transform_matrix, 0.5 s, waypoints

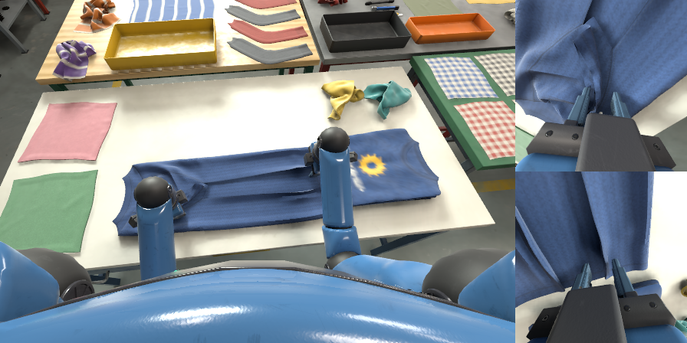R 490 -191 824, 19 1 -98, 98 10 19, 40. L 343 253 830, 19 8 -98, -86 -47 -20, 40. Base. Head 0 62. Camera 95 0 1536, 47 0 -88, 0 -100 0
right matrix: -0.101 0.976 0.194 0.490 0.995 0.101 0.015 -0.191 -0.005 0.195 -0.981 0.824; gripper: 0.040
left matrix: 0.475 -0.860 0.185 0.343 -0.880 -0.468 0.083 0.253 0.015 -0.202 -0.979 0.830; gripper: 0.040
base: 0.000 0.000 0.000
head: 0.000 1.078

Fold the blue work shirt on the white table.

right matrix: -0.101 0.989 0.106 0.446 0.995 0.101 0.013 -0.196 0.003 0.107 -0.994 0.827; gripper: 0.043
left matrix: 0.294 -0.951 0.099 0.297 -0.956 -0.293 0.019 0.260 0.011 -0.100 -0.995 0.831; gripper: 0.041
